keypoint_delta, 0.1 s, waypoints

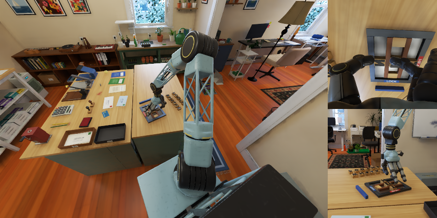R -53 789 725, 1 100 0, -87 1 -49, 38, tips 0 -32 158, 30 124 157, 0 29 160, -30 125 157. Camera 845, 0 74 68, 100 0 0

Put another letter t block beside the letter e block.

R466505496498500498498499497t500500500i500499501m500499500r500500500
